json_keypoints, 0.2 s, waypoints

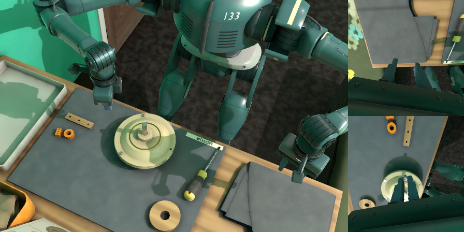R 415 -185 178, -1 -1 -100, -92 -39 1, 10. L 401 363 191, 0 0 -100, -26 -97 0, 40. Base. Camera 938 228 1104, -51 -20 -83, -42 91 4
{"right": {"points": [415.7, -183.9, 298.0, 428.3, -179.4, 177.9, 400.9, -190.9, 178.2]}, "left": {"points": [401.1, 363.0, 310.6, 393.1, 333.6, 190.7, 408.6, 391.9, 190.5]}, "base": [0.0, 0.0, 0.000]}

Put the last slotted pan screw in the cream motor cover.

{"right": {"points": [411.3, -133.6, 306.0, 418.7, -129.5, 185.9, 402.0, -140.4, 186.2]}, "left": {"points": [400.9, 362.1, 311.3, 393.2, 333.0, 191.3, 408.6, 391.3, 191.3]}, "base": [0.3, 0.6, 0.000]}
